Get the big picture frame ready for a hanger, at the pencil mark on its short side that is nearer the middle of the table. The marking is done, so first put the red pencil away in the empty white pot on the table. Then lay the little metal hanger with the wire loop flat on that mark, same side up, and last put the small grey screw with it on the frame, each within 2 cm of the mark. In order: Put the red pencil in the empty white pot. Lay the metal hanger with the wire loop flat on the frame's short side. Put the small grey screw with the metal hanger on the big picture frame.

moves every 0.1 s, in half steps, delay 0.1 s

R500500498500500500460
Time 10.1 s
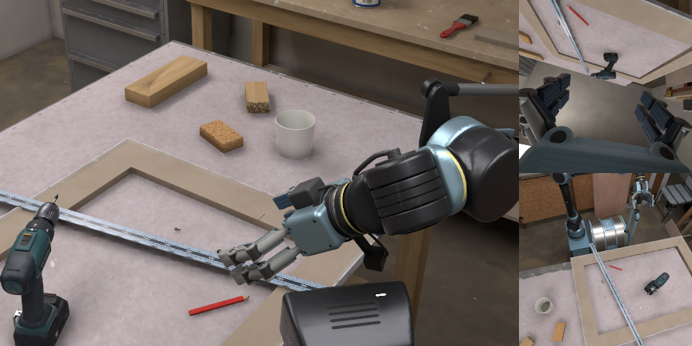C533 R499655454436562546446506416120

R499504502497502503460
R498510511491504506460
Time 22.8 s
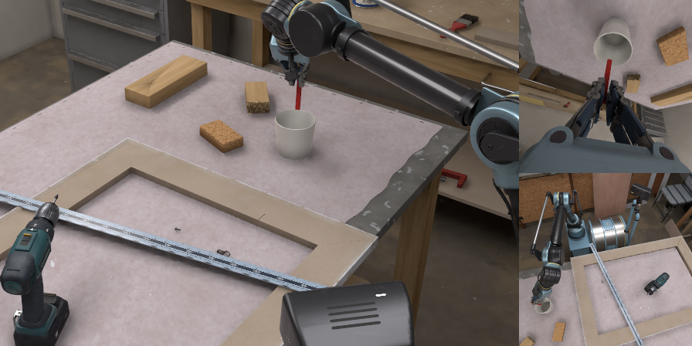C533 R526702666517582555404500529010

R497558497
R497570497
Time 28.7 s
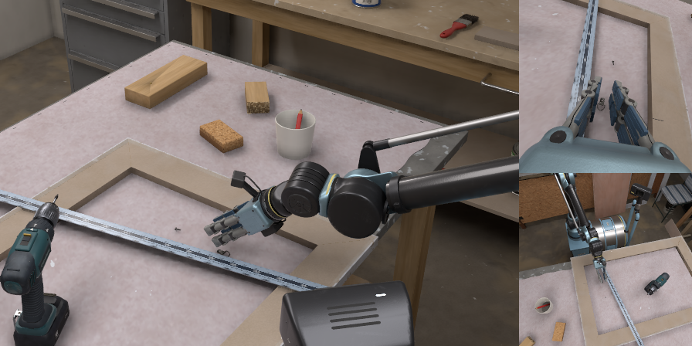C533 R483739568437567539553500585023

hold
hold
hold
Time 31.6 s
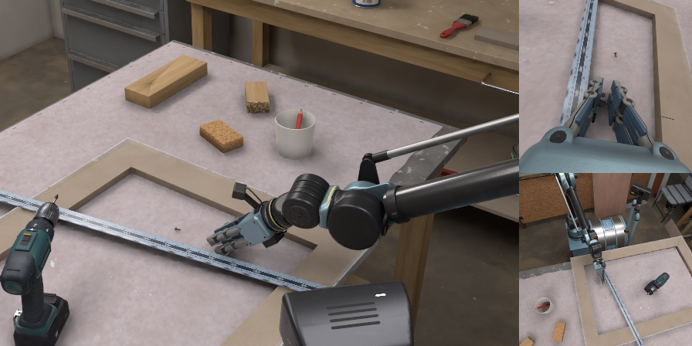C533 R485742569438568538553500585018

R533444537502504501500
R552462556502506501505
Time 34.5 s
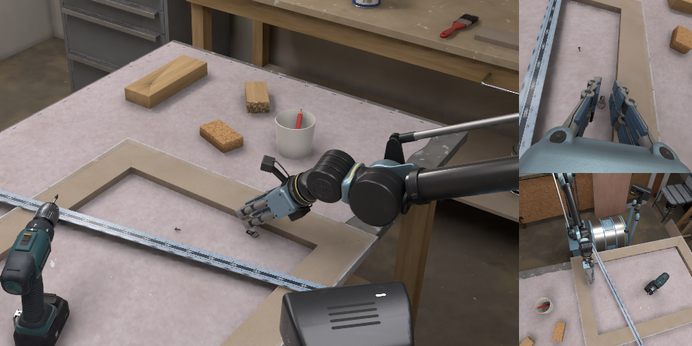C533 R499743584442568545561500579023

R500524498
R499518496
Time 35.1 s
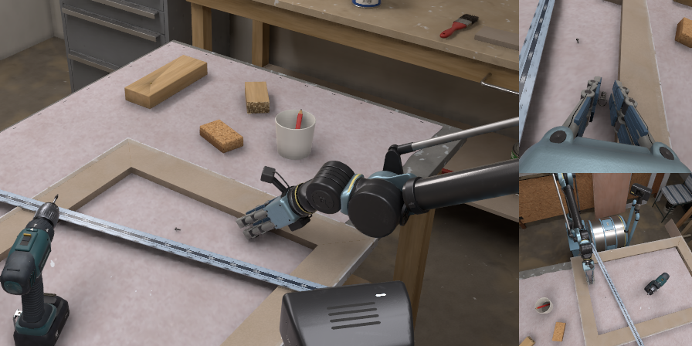C533 R499747584442568545562500579023

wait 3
R498500499
R496500499
hold
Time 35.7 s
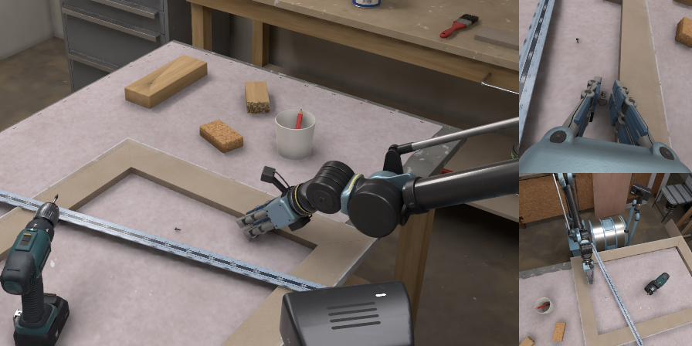C533 R499747584442568545562500579023

R496502499500500500492
R496504499
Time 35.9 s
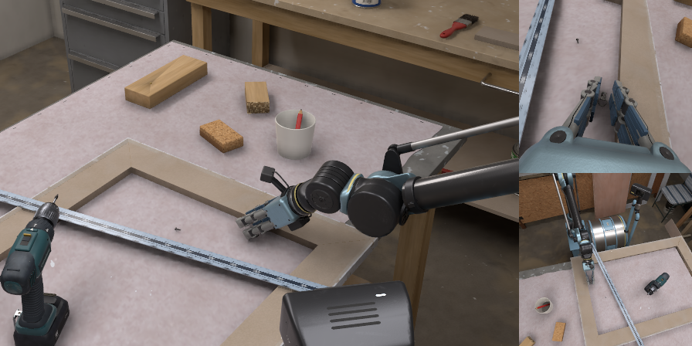C533 R499747584442568545562500579018

hold
R498502500500500500496
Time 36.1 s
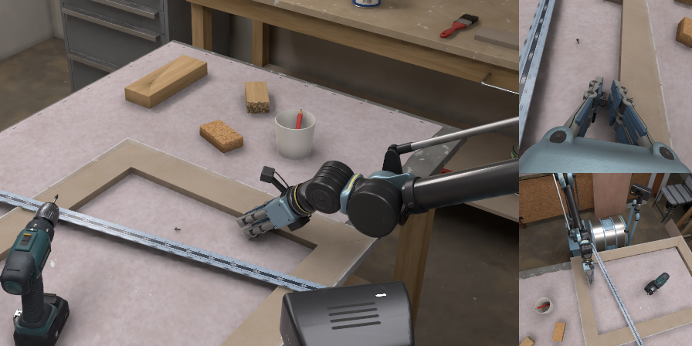C533 R499747584442568545562500579017

hold
hold
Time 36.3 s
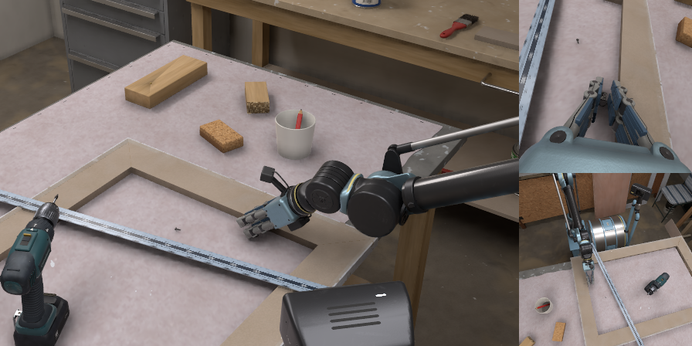C533 R499747584442568545562500579017

hold
R498480500
R501458504
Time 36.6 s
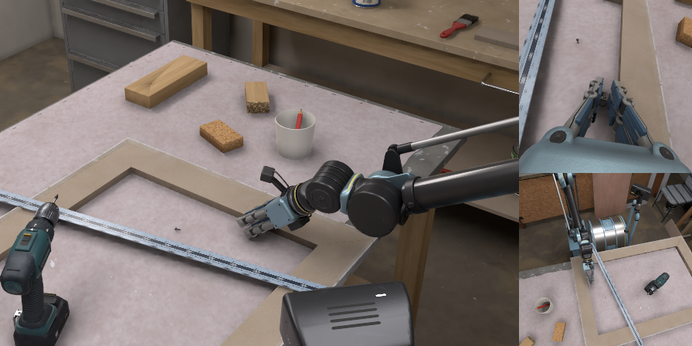C533 R499747584442568545562500579017

R515444519502498500500
R529446536
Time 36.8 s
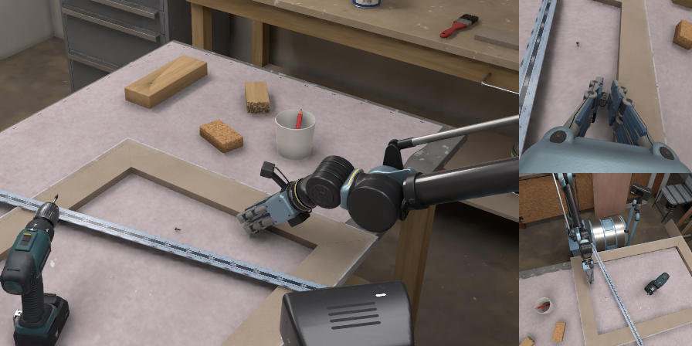C533 R499742585442568545561500579017

R537468543
R534494539
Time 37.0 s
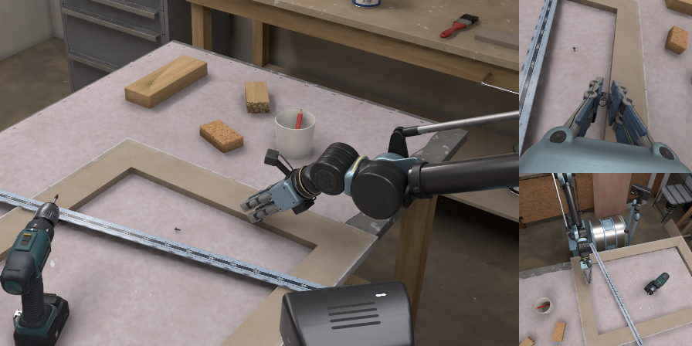C533 R503737590442568544561500580017

R522512526502500500500
R511514512
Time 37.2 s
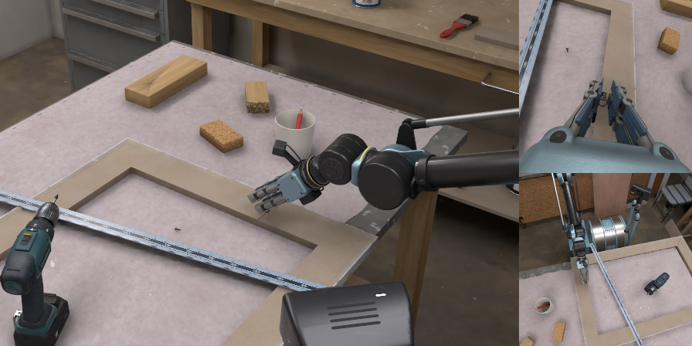C533 R506737594441568545561500580017

R502510501
hold
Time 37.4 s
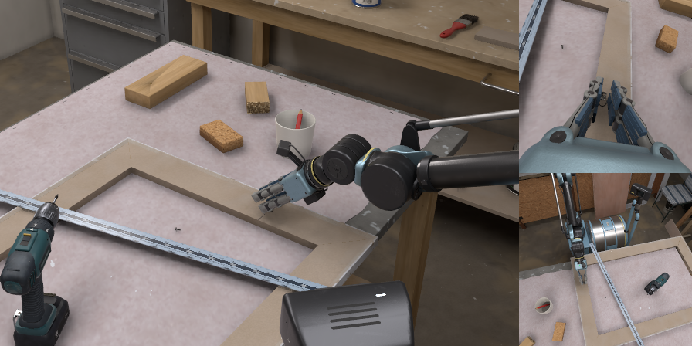C533 R507739595442568545560499580017

hold
hold
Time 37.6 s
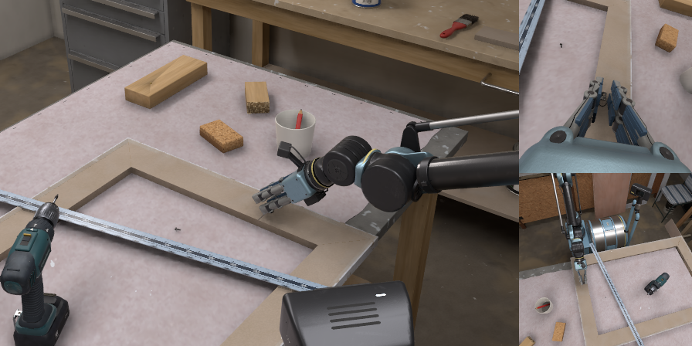C533 R507739595442568545561499580017

R500506498
R501512498
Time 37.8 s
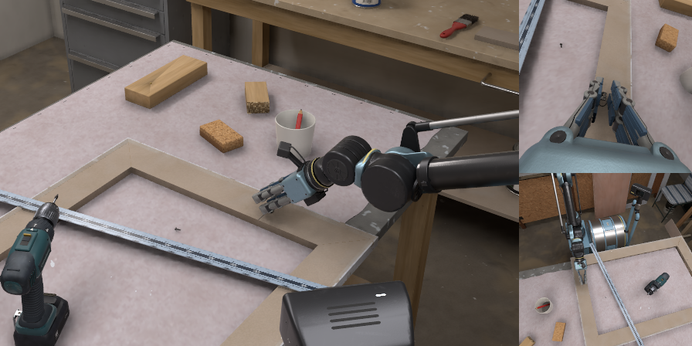C533 R507739595442568545561499580017

R501516498
R499514496
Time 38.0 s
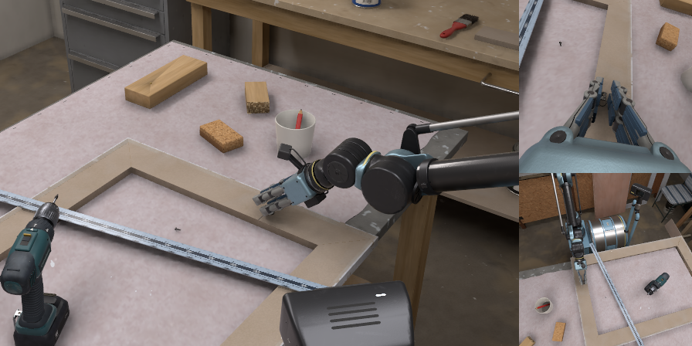C533 R508741595442568545561499580017

R497510497
R497506497498500500514
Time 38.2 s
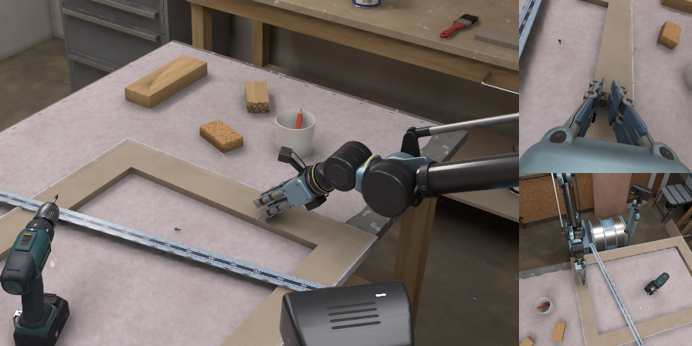C533 R508742595442568545561499580017

R500502498498500500509
R500500498500500500500
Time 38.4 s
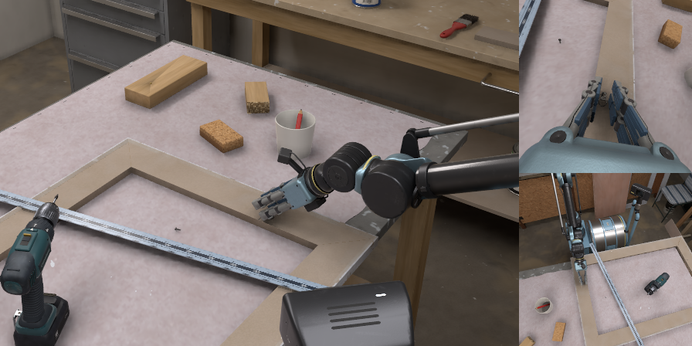C533 R508743595441568544561500580026

hold
hold
hold
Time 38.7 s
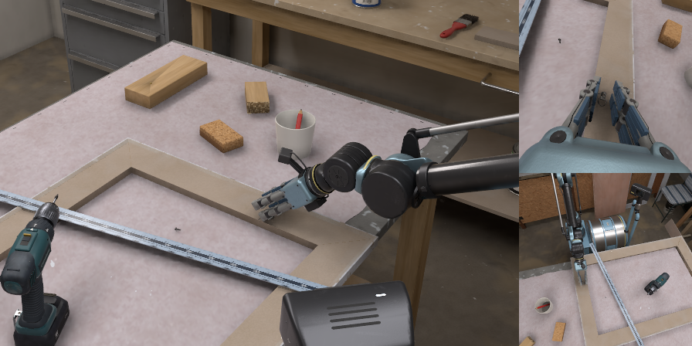C533 R508743595441568545561500580026

R487486497500498500500
R472472494500496500493
R448468489500490500500
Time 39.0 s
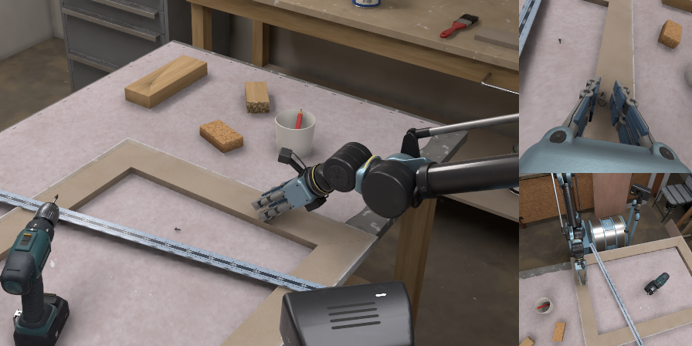C533 R506740594441568544559500580022

R427474488500484502500
R409484486502480501500
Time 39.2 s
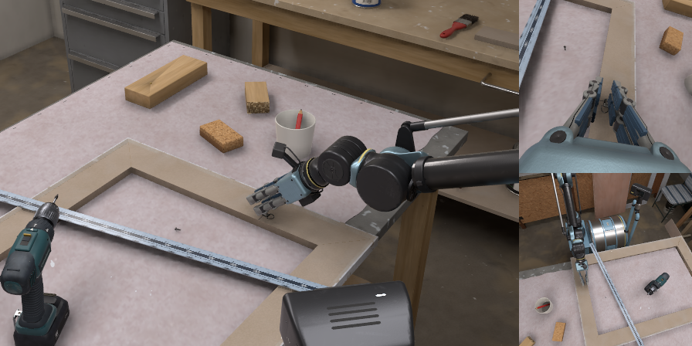C533 R501738593439568542557500582019

R398494485502478501500
R393498482500476502500
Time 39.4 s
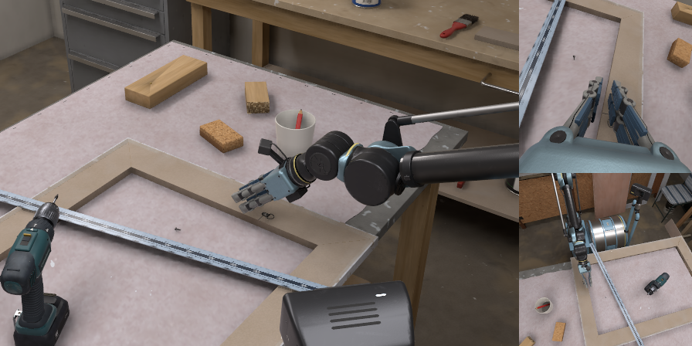C533 R491736592436567538551499586019

R394498484501476504500
R395496483501476504500
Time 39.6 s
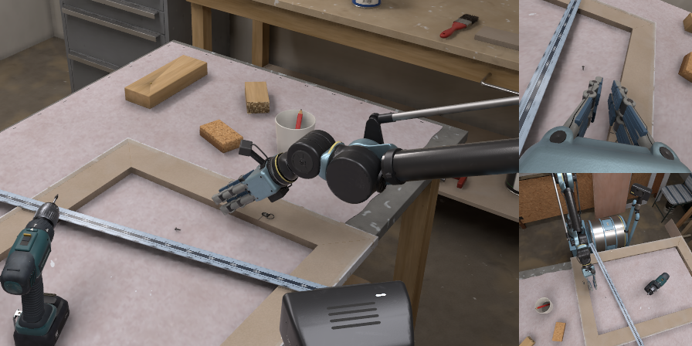C533 R481736590433567533544500590019

R398500485501476504500
R412508485500478502500
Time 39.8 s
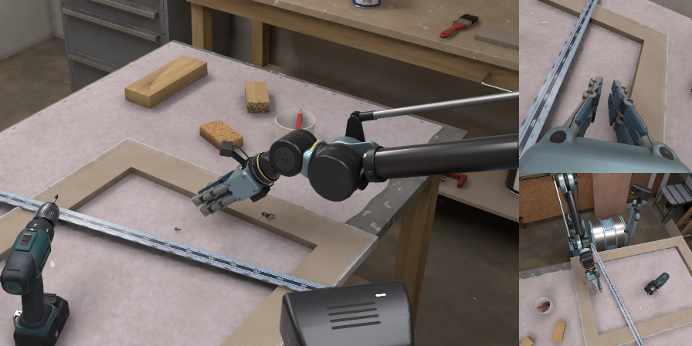C533 R468736589429566526534500594019

R431520487500484502500
R459526491500490502500
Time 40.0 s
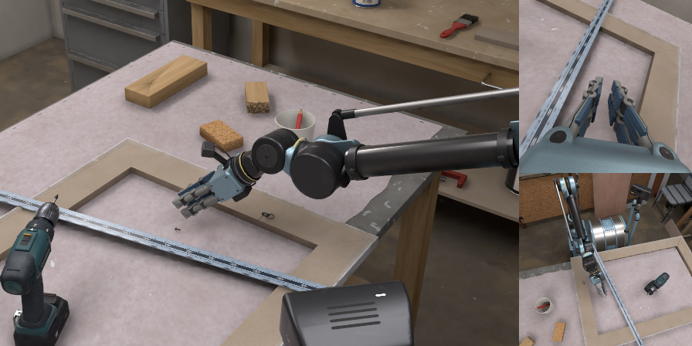C533 R460738587428566522529500596019

R480528494
R493520497
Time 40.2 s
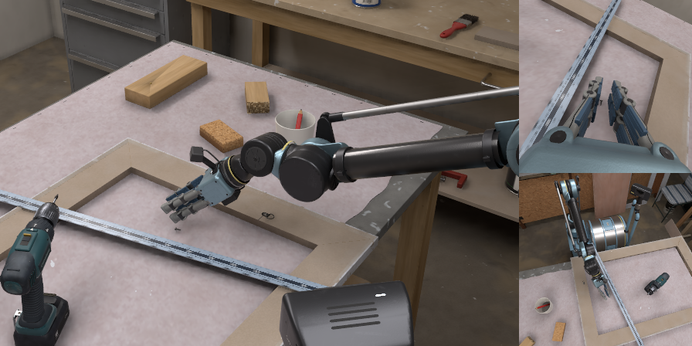C533 R458741587427565521527500596019

R498512499
R500506498
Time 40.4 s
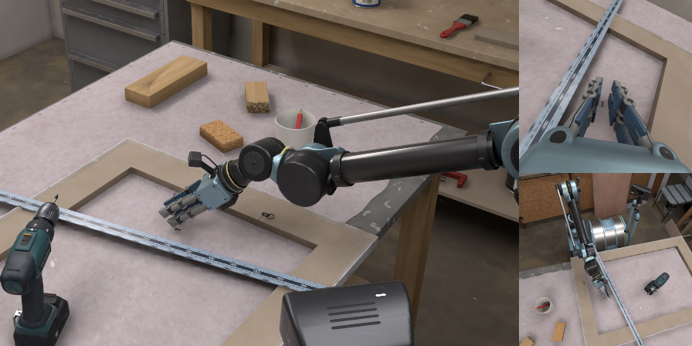C533 R458742587427565520527500596019

hold
hold
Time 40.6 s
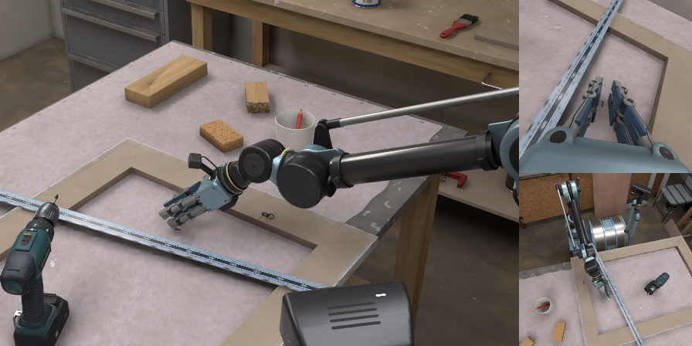C533 R458743587427565520527500596019

hold
R500508500500498500500
R500516502
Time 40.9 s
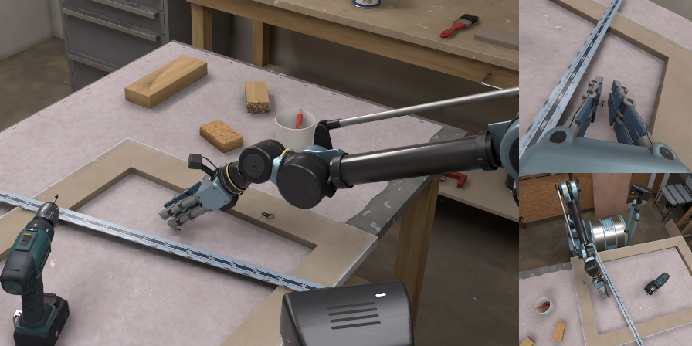C533 R458743587427565520527500596019

R500520502500498500500
R500518500
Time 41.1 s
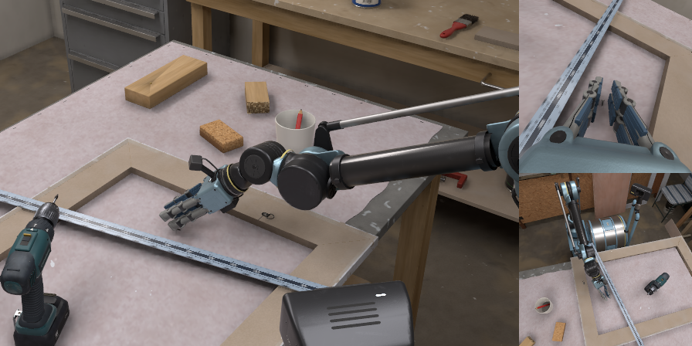C533 R458745588426565520526500597019

R500514500500498498500
R498508500
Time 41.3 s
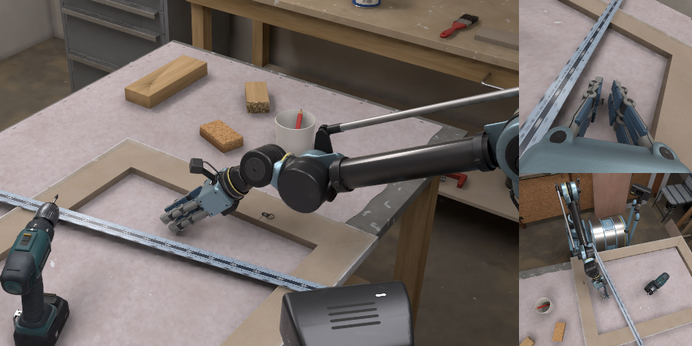C533 R458747588426565519525500597019

R498504499
R498504499500500500500
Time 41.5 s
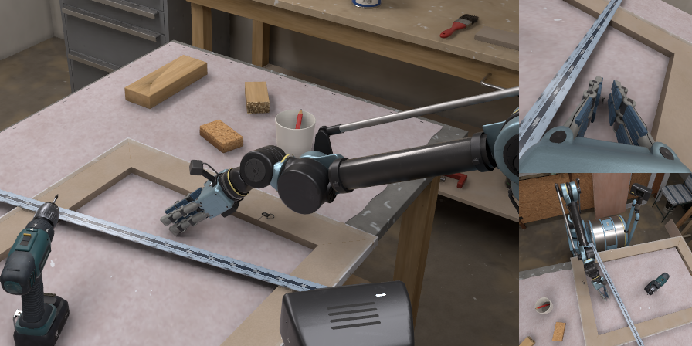C533 R458747588426565519525500597019

hold
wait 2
R498504499500500500490
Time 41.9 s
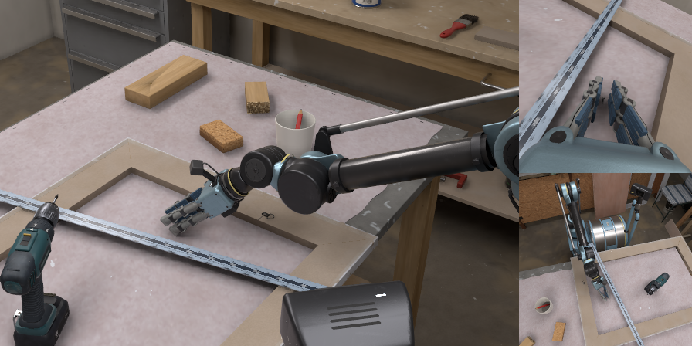C533 R458747588426565519525500597019

R498504499500500500490
R498504499500500500490
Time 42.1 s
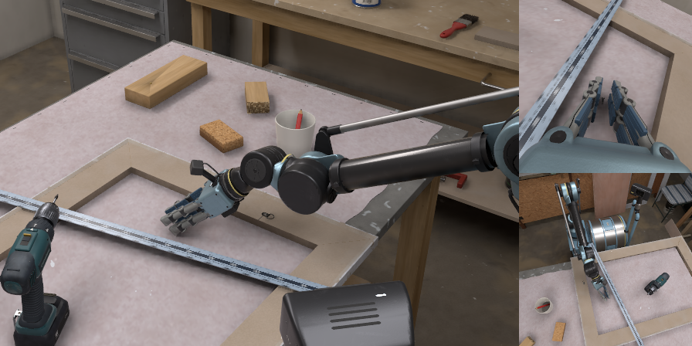C533 R458747588426565519525500597009

R497502497500500500491
hold
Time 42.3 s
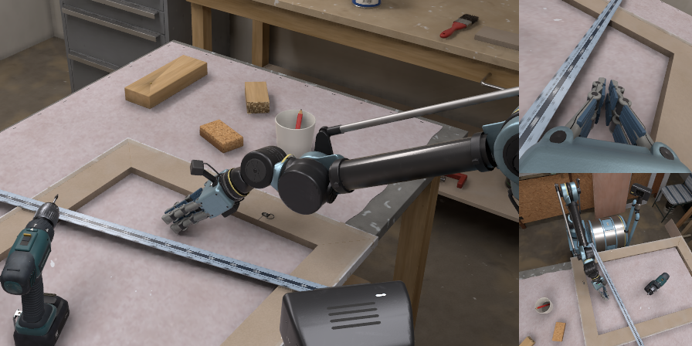C533 R458748588426565519525500597002

hold
hold
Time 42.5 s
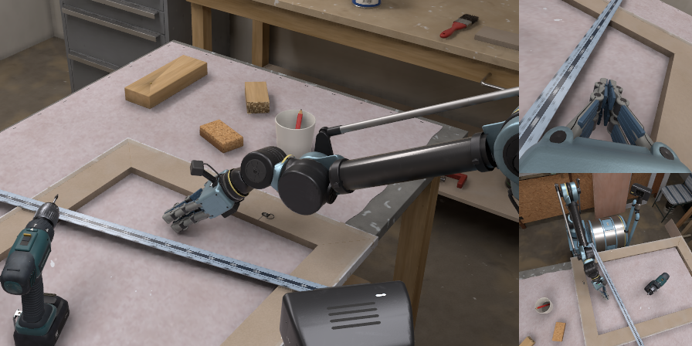C533 R458748588426565519525500597002

hold
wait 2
R501482498
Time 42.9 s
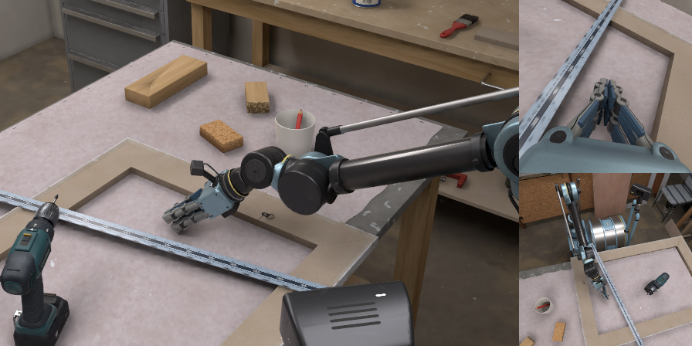C533 R458748588426565519525500597002

R508460500
R527442502
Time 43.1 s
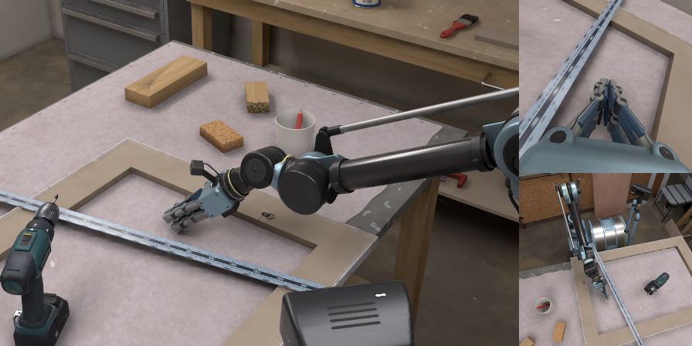C533 R459745588426565519525500597002

R546442504500502500500
R571458506500504500500
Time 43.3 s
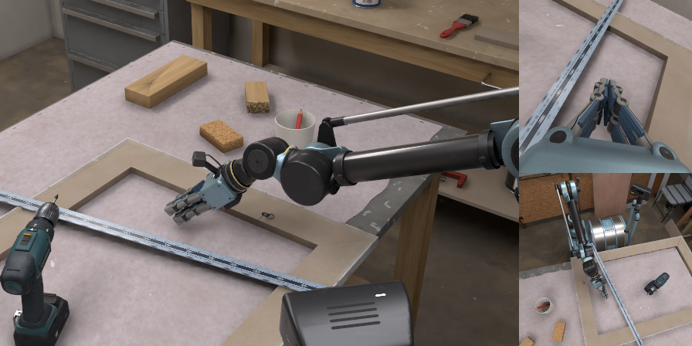C533 R462739588426565519525500597002

R591482510
R603498511500504500500
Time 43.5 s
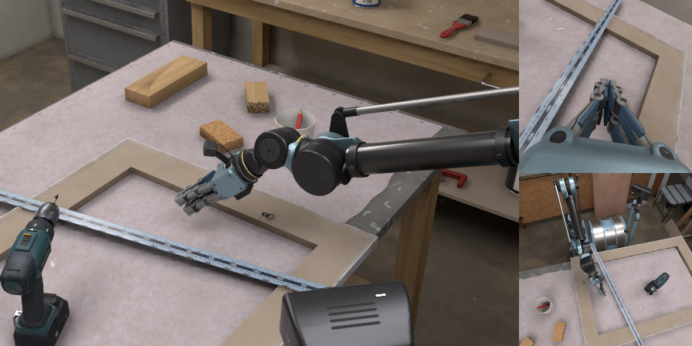C533 R470736589427565520526500597002

R603502509
R603502509501504498500
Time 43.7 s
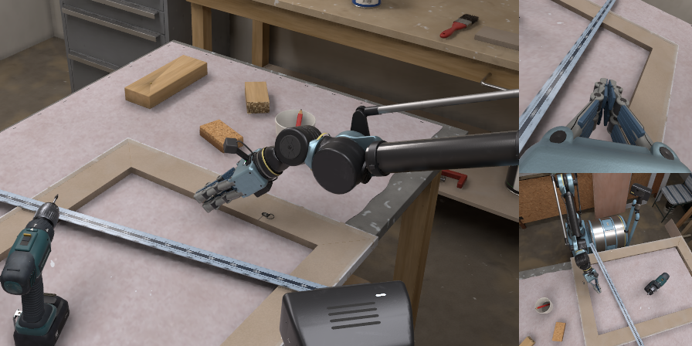C533 R481736591427565520527501596002

R601502511501504498500
R582506510500504498500
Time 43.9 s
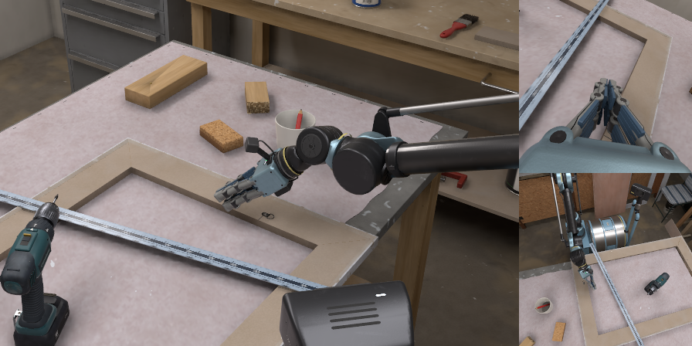C533 R494736592427565522528500596002

R559510505
R531512503
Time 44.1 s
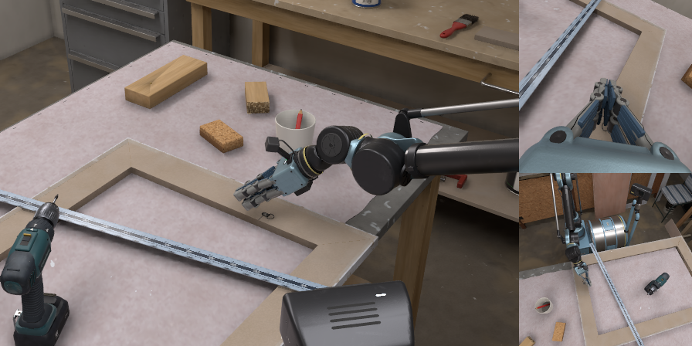C533 R499737593427565522529501596002

R515512501
R502508500
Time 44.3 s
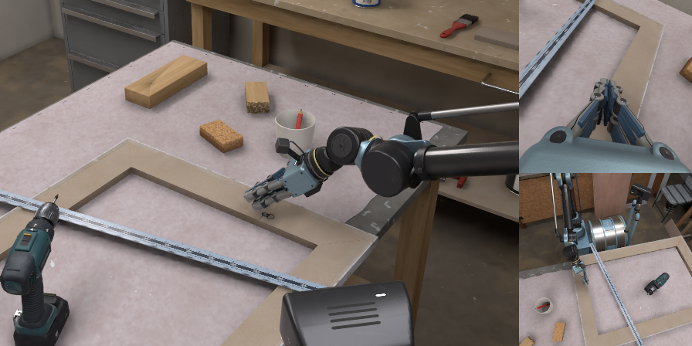C533 R503738594427565522529500596002

R500504498
hold
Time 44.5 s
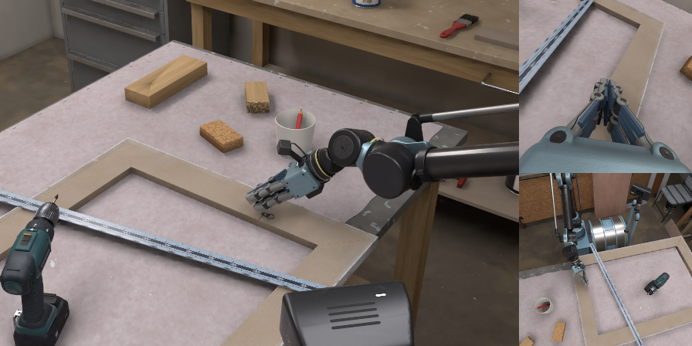C533 R503739594428565522529500596002

hold
hold
R498506499
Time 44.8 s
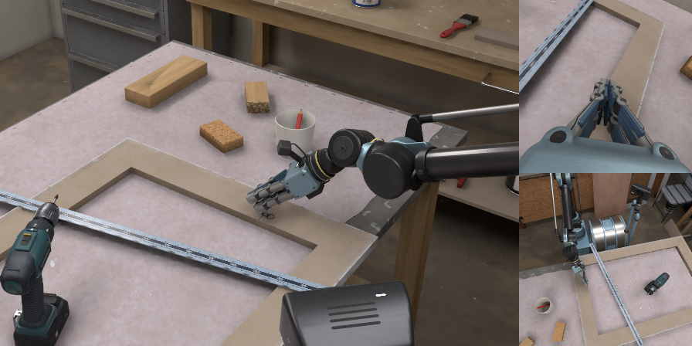C533 R503739594428565522529500596002

R498514499502502501500
R498516499
